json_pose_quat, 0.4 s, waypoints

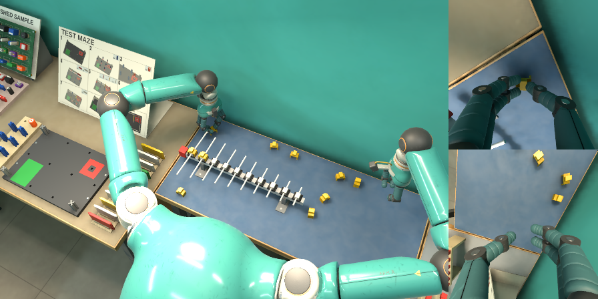R 482 -356 168, 0 0 -100, 93 38 0, 24, tips 0 -21 146, 12 20 147, -12 20 147. L 557 266 39, 0 0 -100, 83 -55 0, 7, tips 0 13 145, 12 -12 146, -12 -11 147. Base. Camera -244 -263 1262, 49 30 -82, 45 -89 -5
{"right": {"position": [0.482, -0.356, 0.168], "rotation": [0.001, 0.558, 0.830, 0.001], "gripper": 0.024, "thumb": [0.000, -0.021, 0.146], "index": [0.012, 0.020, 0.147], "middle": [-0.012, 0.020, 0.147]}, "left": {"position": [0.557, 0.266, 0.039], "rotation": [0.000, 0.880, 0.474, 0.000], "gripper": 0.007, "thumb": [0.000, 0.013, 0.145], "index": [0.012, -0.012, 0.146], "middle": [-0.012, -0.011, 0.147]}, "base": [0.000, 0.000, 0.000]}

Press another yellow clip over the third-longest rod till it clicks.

{"right": {"position": [0.481, -0.356, 0.168], "rotation": [0.000, 0.555, 0.832, 0.003]}, "left": {"position": [0.539, 0.245, 0.100], "rotation": [-0.001, 0.932, 0.362, 0.002], "gripper": 0.000, "thumb": [0.000, 0.003, 0.141], "index": [0.012, -0.004, 0.144], "middle": [-0.012, -0.003, 0.143]}}
